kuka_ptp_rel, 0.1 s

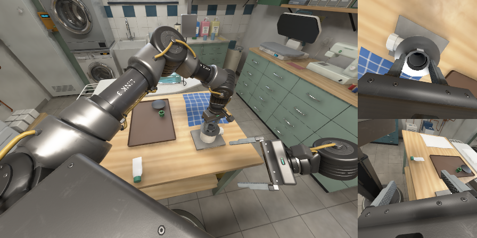R joints 57 40 -42 134 -64 19 -131, 345 -56 261, -26 85 -45, 78 46 42, 110. L joints 108 0 -130 78 -54 25 -140, 584 69 116, 0 0 -100, -77 64 0, 56. Torso joints 804. Base. Camera 122 36 621, 62 31 -72, 45 -90 0

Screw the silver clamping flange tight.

L: PTP_REL {A1 0.01, A2 -0.01, A3 -0.03, A4 0.03, A5 0.04, A6 0.00, A7 -0.09}
L: GRIP(69.7)
